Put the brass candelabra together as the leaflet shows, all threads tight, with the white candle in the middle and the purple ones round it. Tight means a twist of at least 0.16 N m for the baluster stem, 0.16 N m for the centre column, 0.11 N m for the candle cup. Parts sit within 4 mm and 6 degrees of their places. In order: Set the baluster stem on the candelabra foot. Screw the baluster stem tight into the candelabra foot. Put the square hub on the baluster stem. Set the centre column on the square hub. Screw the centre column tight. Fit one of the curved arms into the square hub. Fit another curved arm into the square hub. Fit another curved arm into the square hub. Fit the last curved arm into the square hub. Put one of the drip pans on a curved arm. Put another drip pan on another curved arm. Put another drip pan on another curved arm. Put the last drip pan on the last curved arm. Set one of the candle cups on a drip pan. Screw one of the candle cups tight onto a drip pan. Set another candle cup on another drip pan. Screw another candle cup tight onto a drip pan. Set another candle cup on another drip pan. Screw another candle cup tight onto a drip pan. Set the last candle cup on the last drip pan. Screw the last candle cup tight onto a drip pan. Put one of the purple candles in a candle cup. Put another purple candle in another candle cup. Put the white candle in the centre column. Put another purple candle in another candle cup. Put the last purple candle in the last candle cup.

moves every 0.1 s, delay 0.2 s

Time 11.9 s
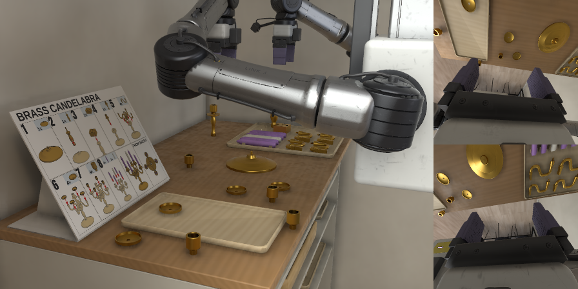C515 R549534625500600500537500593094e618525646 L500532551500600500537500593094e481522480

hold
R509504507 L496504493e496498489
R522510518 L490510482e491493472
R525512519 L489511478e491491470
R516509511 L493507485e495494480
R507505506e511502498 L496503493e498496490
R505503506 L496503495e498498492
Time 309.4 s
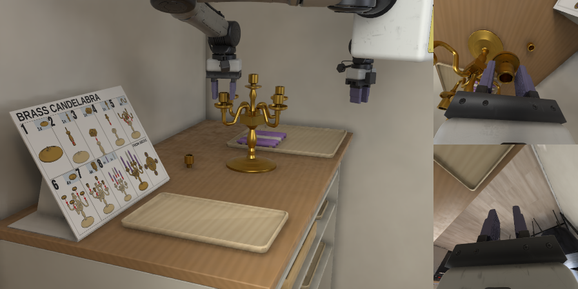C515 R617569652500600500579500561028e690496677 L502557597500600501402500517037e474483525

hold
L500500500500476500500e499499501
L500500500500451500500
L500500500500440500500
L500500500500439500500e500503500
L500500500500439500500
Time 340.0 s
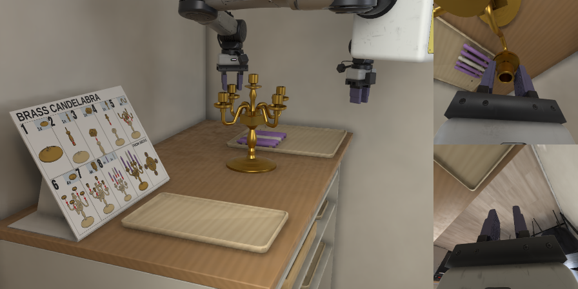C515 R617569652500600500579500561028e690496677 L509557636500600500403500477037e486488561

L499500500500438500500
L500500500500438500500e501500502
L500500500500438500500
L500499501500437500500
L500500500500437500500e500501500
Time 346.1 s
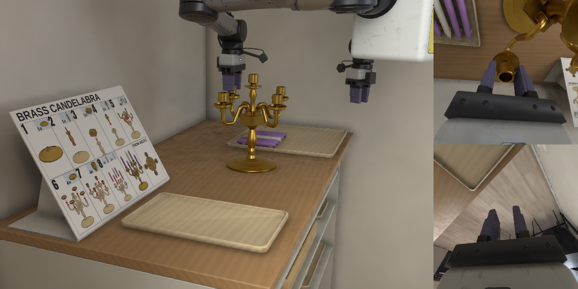C515 R617569652500600500579500561028e690496677 L509557636500600500465500406036e486489561

L500500500500439500500e500500499
L500500500500439500500
L500500501500439500500e501498502
L500501500500439500500
L500500500500440500500
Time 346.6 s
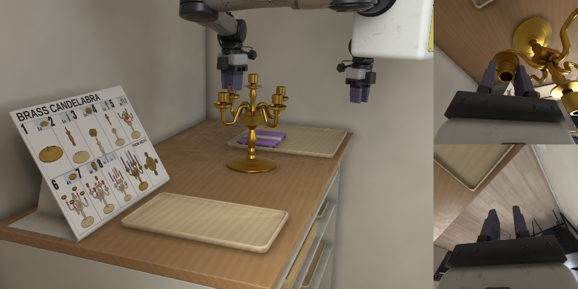C515 R617569652500600500579500561028e690495677 L509557637500600499567500426036e486489561

L500500499500439500500e499501498
L500500500500439500500
L500499500500439500500
L500500500500439500500e500500500
L501501500500440500500
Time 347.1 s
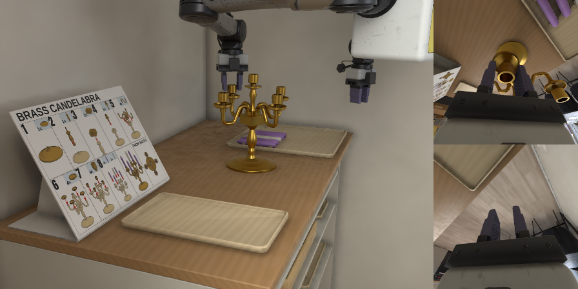C515 R617569652500600500579500561028e690496677 L509557637500600499597500526036e486490561

L501500500500440500500
L500500500500439500500e499499498
L499500500500439500500
L500499501500440500500
L500500500500439500500e500500500
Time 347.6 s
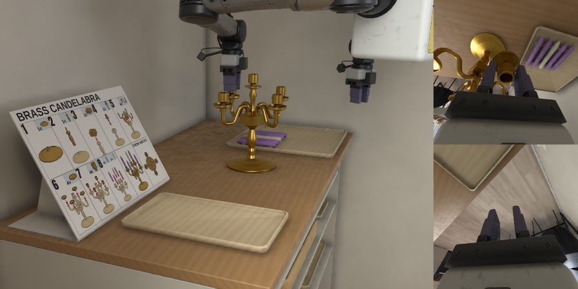C515 R617569652500600500579500561028e690496677 L509557636500600500521500598036e486490561

L500500500500439500500
L500500500500443500464
L500501500500464500500
L500500500500486500500
hold
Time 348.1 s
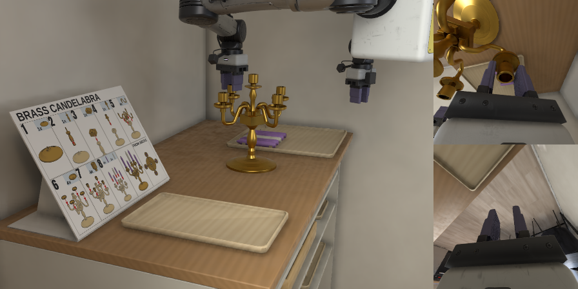C515 R617569652500600500579500561028e690496677 L509557637501600500426500568035e486491561

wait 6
L499499501501500501500
hold
hold
L499499501500523500500
L499499501501546500500e500496501
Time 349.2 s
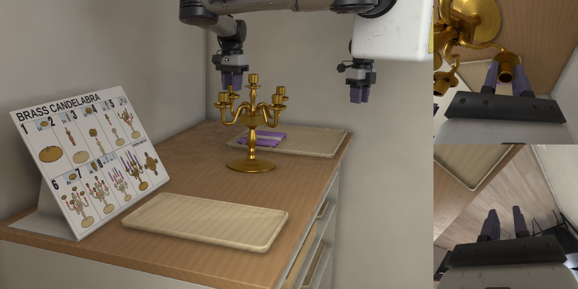C515 R618569652500600500579500561028e690496677 L509557636501600500423500564029e486491560

L499499501501558501500
L499499501501559501500
L499500501501558501500e500498500
L499500501501558501500
L500499501501558500500
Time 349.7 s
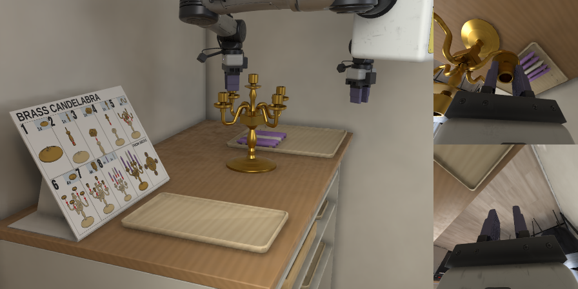C515 R618569652500600500579500561028e690496677 L509557636501600500497500600029e486491561

L500499501500559500500e500497500
L499499500500559500500
L499499500500558500500
L500500501501558500500e500499500
L500500501500558500500
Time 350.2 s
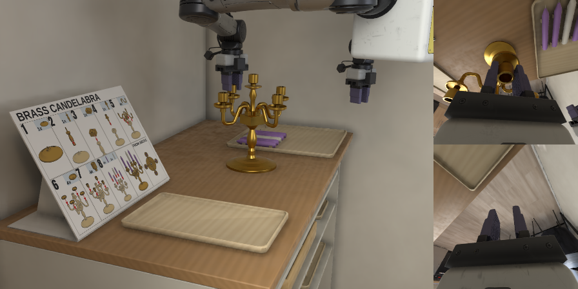C515 R617569652500600500579500561028e690496677 L509557636501600499585500553029e486490561

L500499501500559501500
L500499500500558501500e500498500
L499499500500558500500
L499500500500558500500e500497500
L499500501501558500500
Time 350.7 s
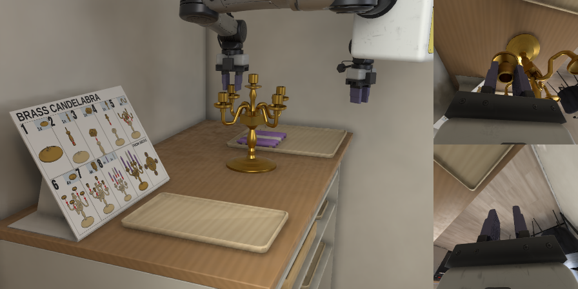C515 R618569652500600500579500561028e690496677 L509557636500600499588500453029e487490561

L499500501501558501500
L499500501501558501500e500498501
L499500501501558501500
L499499501501559501500
L499499500501557501500e499498498
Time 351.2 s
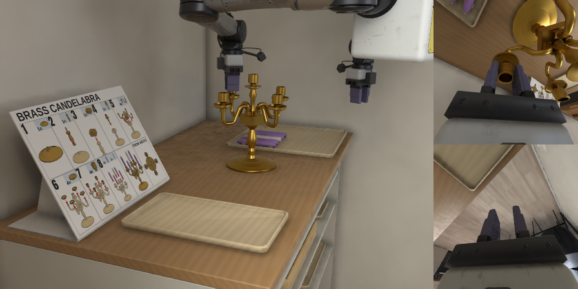C515 R617569652500600500579500561028e690496677 L509557636500600499504499400029e487489561

L499499501501548500500
L499500501500539500500
L499500501500534500500
L500500500500533500500e500497500
L500500500500533500500
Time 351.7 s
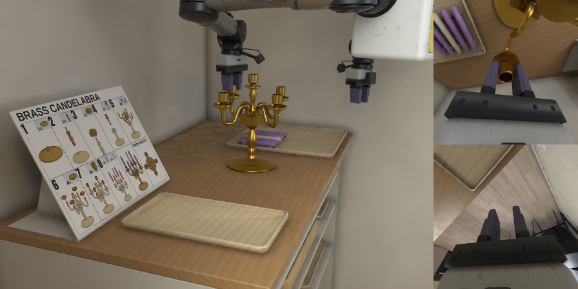C515 R617569652500600500579500561028e690495677 L509557637500600500426500432029e486489561

L500500499500531501500
L498500498500521501500
hold
hold
hold
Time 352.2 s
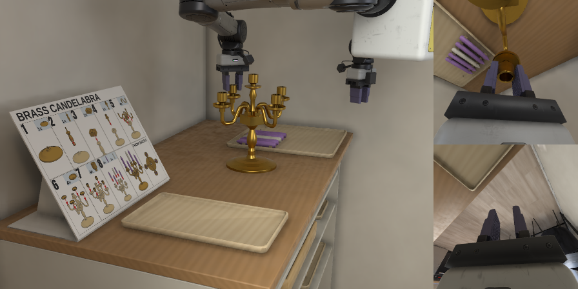C515 R618569652500600500579500561028e690495677 L510557637500600501404501472029e486489561

L499500499499501501515
L499500499499501501509
hold
hold
hold
hold
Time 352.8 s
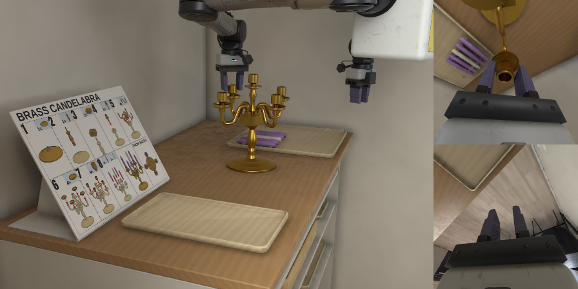C515 R617569652500600500579500561028e690495677 L509557636500600501404500473038e486489561

hold
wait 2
R492485502 L500483499
R483469503 L500467494
R473454506 L498465474500499500500
R469448506 L497477451
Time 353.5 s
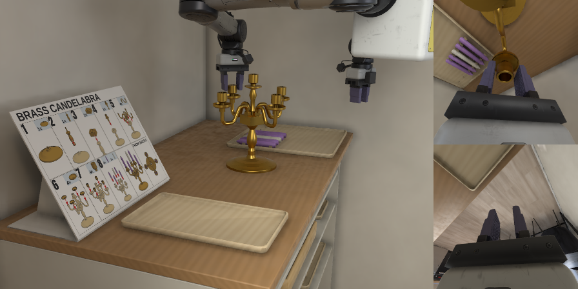C515 R617567652500600500579500561028e690495677 L510555636500600500404500473038e486488561

R467445505499500499500 L497491437
R466445506 L498501433
R468449507 L498508433
R473456505 L498510433500499500500
R480469503e479483503 L498509438e492496446
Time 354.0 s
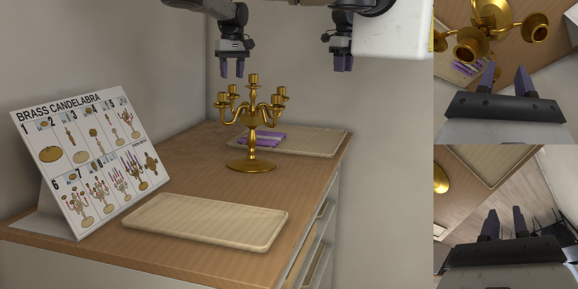C515 R601540655500600500579500561028e677486682 L508545613499600501404500472038e477481539

R487481503e487488502 L499507446
R494492502e494495501 L499504461
R498497501e497497500 L500503475
Re499500500 L500501488
hold
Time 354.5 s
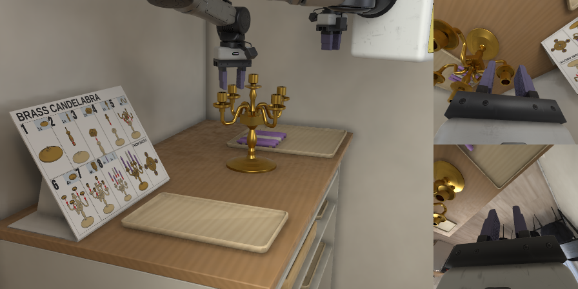C515 R592526657500600499579500561028e669479684 L507548584499600501404500472038e473481512

hold
hold
hold
hold
hold
B500500503
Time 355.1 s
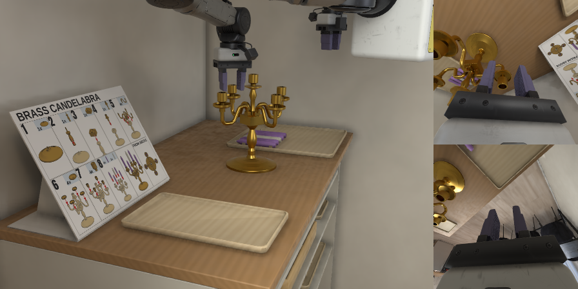C515 R591526657500600500579500561028e668479684 L507548581499600501404500472038e473481509

B501499511
B501498522
B501497534
B502497546
B502496556
B502494564
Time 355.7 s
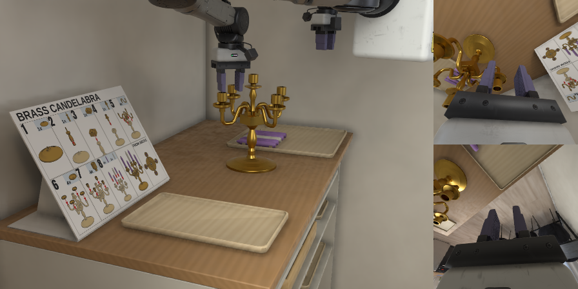C515 R585526656500600500576500566028e661479688 L506548575499600501406500466038e475481502

B502494570
B502493576
L499500500 B501493580
B501492582
B501493581
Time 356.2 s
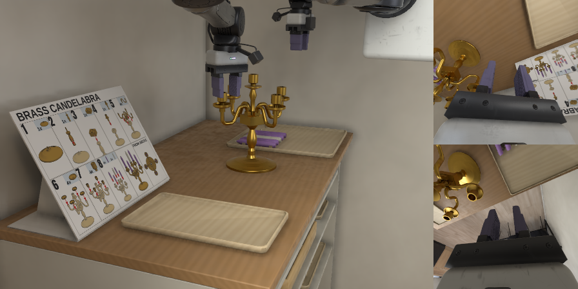C515 R561526649501600500558500581028e627479697 L503548551499600501416500445038e491481473

B501493580
B500493576
B499493569
B499494562
B499496553
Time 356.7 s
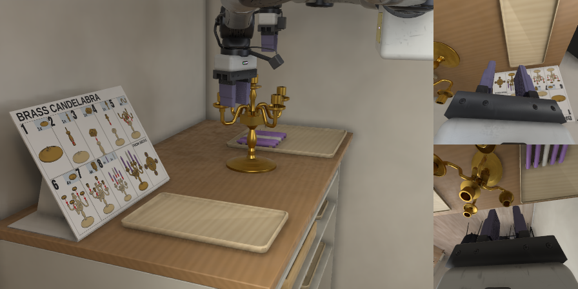C515 R536526631501600500532500595028e585479697 L508548521499600500436500423038e519481443

B499497543
B500497532
B500498521
hold
hold
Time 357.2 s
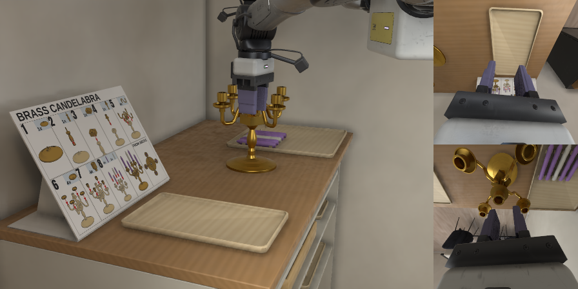C515 R524526617501600500515500599028e561479690 L517549504499600500451500413038e541481429

hold
hold
hold
hold
R502502510499501498500
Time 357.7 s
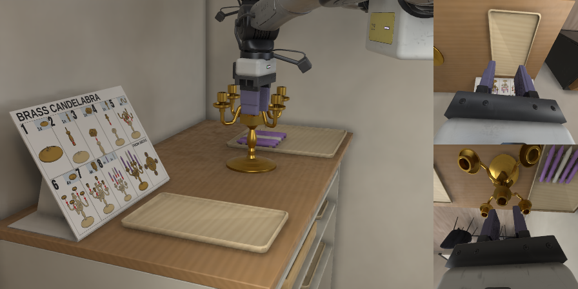C515 R523526616501600500513500599028e559479690 L518548503499600500452500412038e543481428

R505507521498502495500
R509521531496503490500
R512535536495504485500
R513543539494505481500
R513544539494506480500
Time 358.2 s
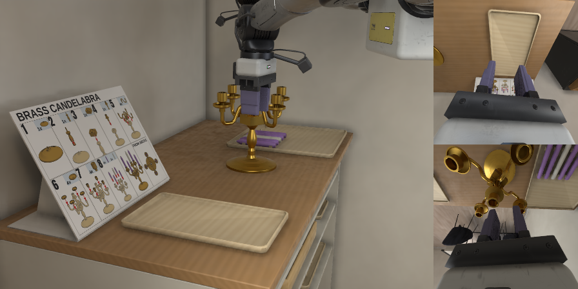C515 R525529623508600497516502599028e565481694 L518548503499600500452500412038e543481428

R512544540494506480500
R512544539494506481500
R512545538495505481500e505513501
R511546536496505481500
R510548533496505480500
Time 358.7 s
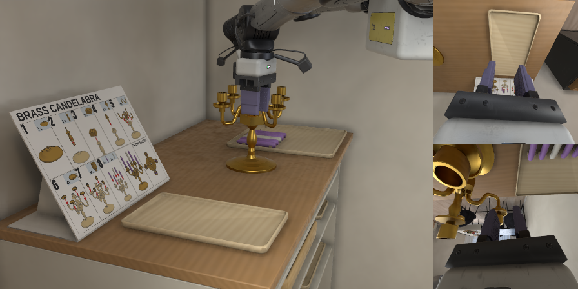C515 R532552644541590483527506596028e576491699 L518548503499600500452500412038e543481428

R510550529496504480500
R508554522497503483500
R505555516498503487500
R503551510499501493500e480527481
R502544505500500497500
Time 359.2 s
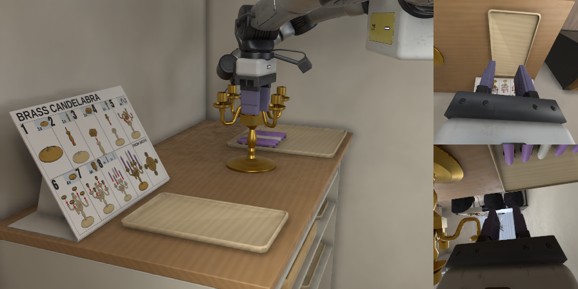C515 R537578660567569473536502593028e571502695 L518548503499600500452500412038e543481428

R500530502
R500519500501500501500
R500508500
R499503500
hold
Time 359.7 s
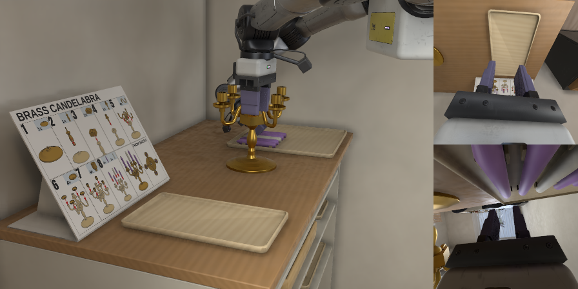C515 R538598663571564471537500593028e565513687 L518548503499600500452500412038e543481428

hold
hold
hold
R502510501
R504521502
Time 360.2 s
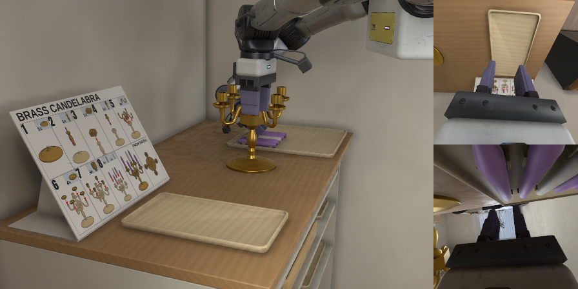C515 R538598663571564471537500593028e564514687 L518549503499600500452500412038e543481428

R503523501
R501517501
R499509500
hold
R500501500
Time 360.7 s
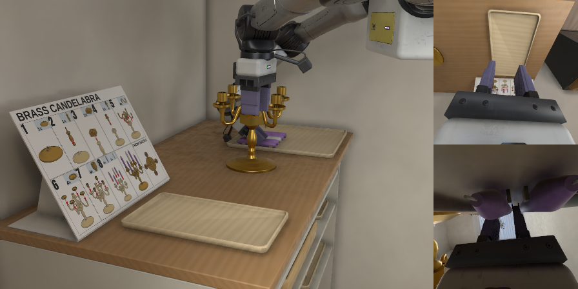C515 R539607664571564471537500593028e563519684 L518548503499600500452500412038e543481428

R500500501500500500472
hold
R500500500
hold
hold
hold
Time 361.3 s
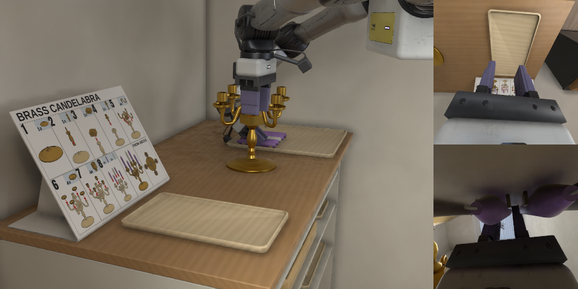C515 R539607664571564471537500593021e563519684 L518548503499600500452500412038e543481428

hold
hold
R500484499
R500466499499498501500
R501449499493493504500e514467523
R503442497485487506500e517466523
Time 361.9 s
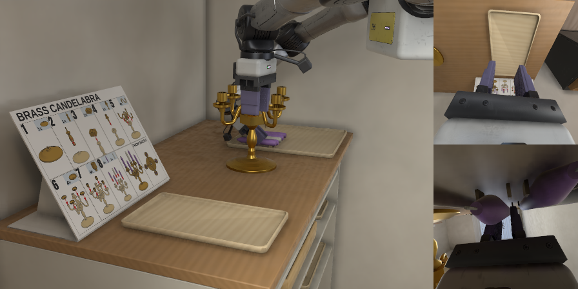C515 R539603663571564472537500593020e564518685 L518548502499600500452500412038e543481428

R506443493478480509500e520470521
R507449491473475512500e522476518
R509454488471472513500e519481514
R509456485471471513500
R510459481472471513500
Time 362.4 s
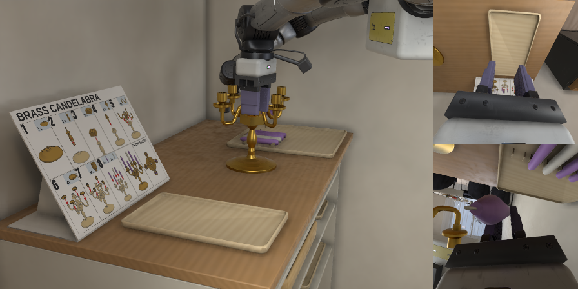C515 R541576660569567472503535593020e573502696 L518549503499600500452500412038e543481428

R511461478472472513500
R512463474472472512500
R511465472473471512500
R509468469473471513500
R508470467473471513500
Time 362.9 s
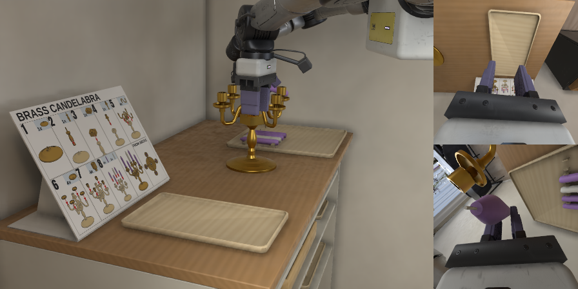C515 R547555649567569474450568554020e582495701 L518549503499600500452500412038e543481428

R507473465473471512500
R505475463473470512500e486498495
R503477462474470512500e480498492
R500478461474470512500e476499490
R497480460474470512500
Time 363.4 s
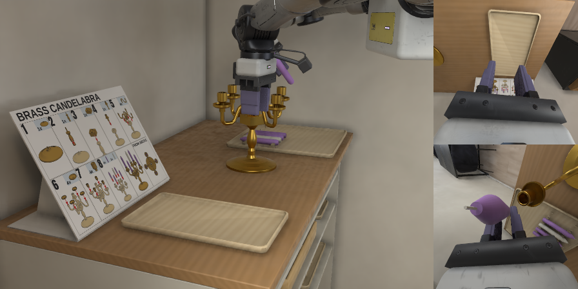C515 R551541631564572475424562484020e579494700 L518548503499600500452500412038e543481428

R495482459474470512500
R492484459474469512500
R489487459475470512500
R482492454478473511500
R478499452482477509500
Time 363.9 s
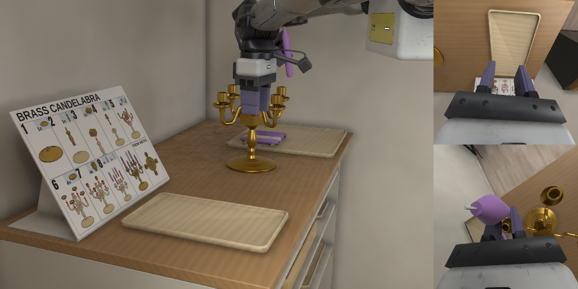C515 R548531610562575476441524423020e564496692 L518548503499600500452500412038e543481428

R479512460489485506500e467512468
R484525474
R492526489499500500500
R497520497
R499510501
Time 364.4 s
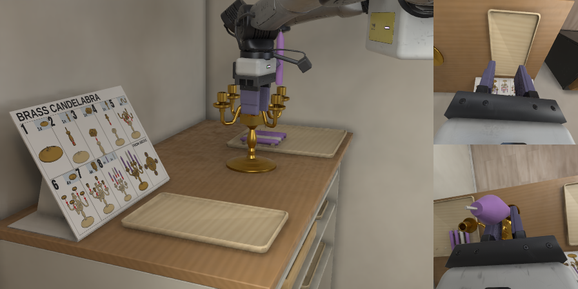C515 R539536591560576477464500407020e547502676 L518548503499600500452500412038e543481428

hold
R500500500
hold
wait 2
R499502499
R498505497
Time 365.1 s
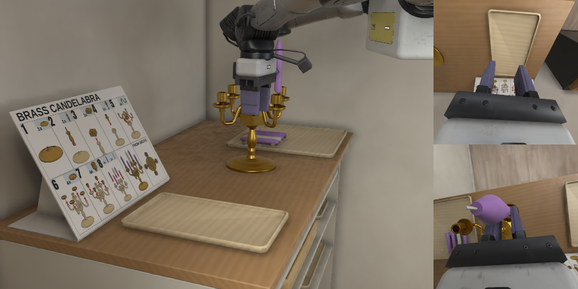C515 R539540591560576476463500407020e547505675 L518548503499600500452500412038e543481428

R498507497
R499507499
R500506501
R500506501
R500504500
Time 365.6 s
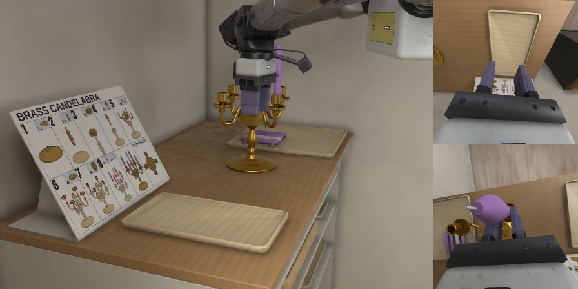C515 R538542590560576476463500407020e546506674 L518548503499600500452500412038e543481428

hold
hold
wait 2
R501503500
R501507500
R501509500
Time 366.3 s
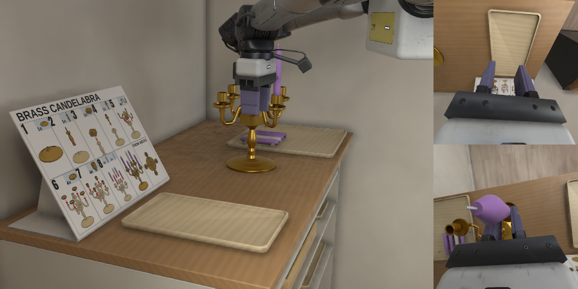C515 R538544590560576476463500407020e546507674 L518548503499600500452500412038e543481428

R500509499
R500507499
R501506500
R501503500
hold
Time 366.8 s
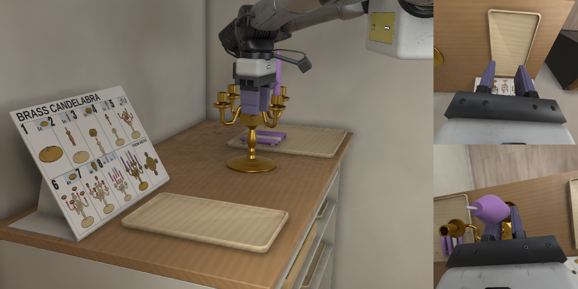C515 R538548590560576477463500407020e547509674 L518548503499600500452500412038e543481428

hold
R501502500500500500515
R501502500500500500511
hold
hold
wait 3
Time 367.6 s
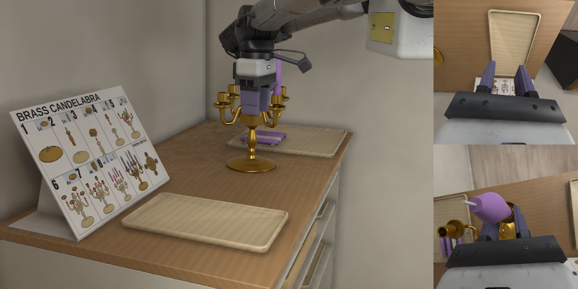C515 R538548590560576476464500407031e547509674 L518549503499600500452500412038e543481428

hold
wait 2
R491487504
R482473509502502499500
R479460520509511496500e499472509
R485458531516521492496e507466518
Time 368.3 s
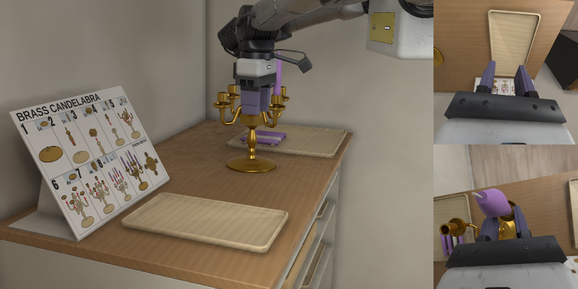C515 R536545591560576476463500407031e547509674 L518549503499600500452500412038e543481428

R498469542524531488500
R509487547529536485500
R516503549531538484500
R517513550532538484500
R516521549533538484500
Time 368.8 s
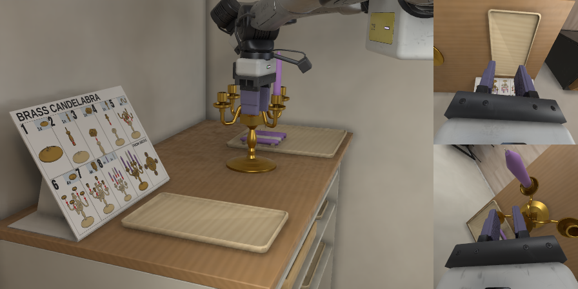C515 R534531610563574475429540442027e553495684 L518549503499600500452500412038e543481428

R515527548533538484500
R513531546533537483500
R512534545534537483500e524498512
R509537544535537483500
R506539542535536484500
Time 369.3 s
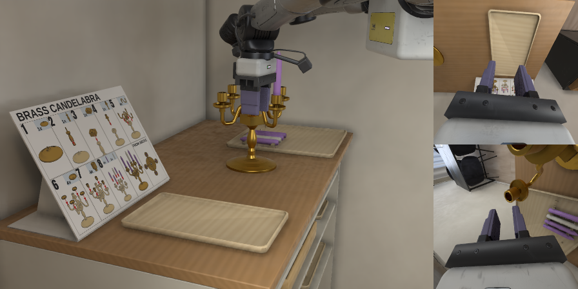C515 R541543635566570473436571528027e572493697 L518548503499600500452500412038e543481428

R504541540535535483500
R502543538535535483500
R500545537535535483500
R498547535535534484500
R496551532530528486500e485516490
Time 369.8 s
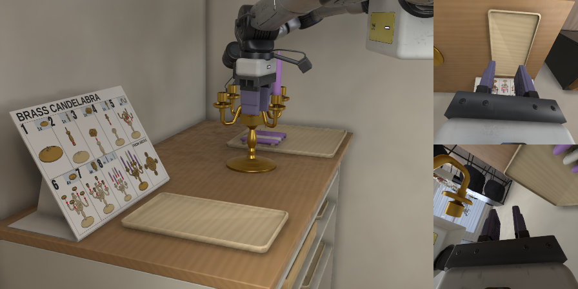C515 R544565657570566472497542591027e578495699 L518549503499600500452500412038e543481428

R494553528523520490500e480520486
R494551521513511494500e478524483
R496545512505504498500
R498533505
R499521501
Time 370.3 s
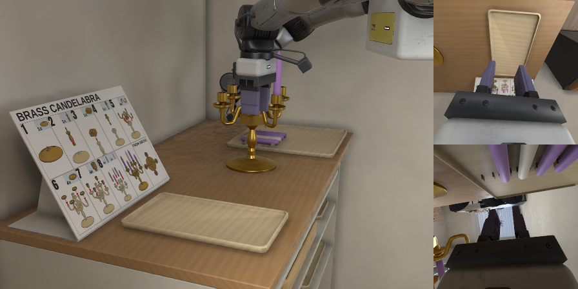C515 R542591671572563471538500593027e570505693 L518548503499600500452500412038e543481428

R499510500
hold
R499500500500500501500
hold
hold
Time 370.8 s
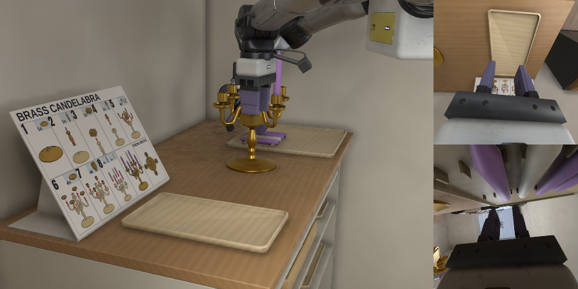C515 R542598672571564471537500593027e567511689 L518548503499600500452500412038e543481428

hold
R503511500
R505521501
R504523500
R501518500
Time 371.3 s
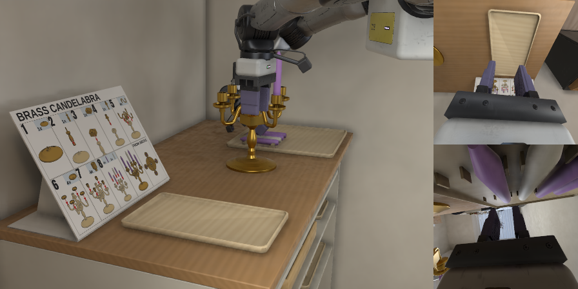C515 R542601672571564471538500593027e567512689 L518548503499600500452500412038e543481428

R499510501
hold
hold
R500499500500499500473
hold
hold
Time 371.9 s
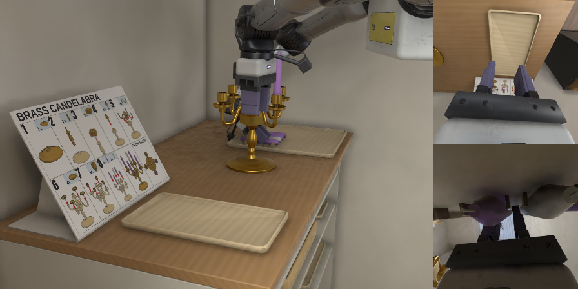C515 R543607673571564471538500593027e565517686 L518548503499600500452500412038e543481428

hold
hold
hold
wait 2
R499483500
R499464499498499501500e510473517
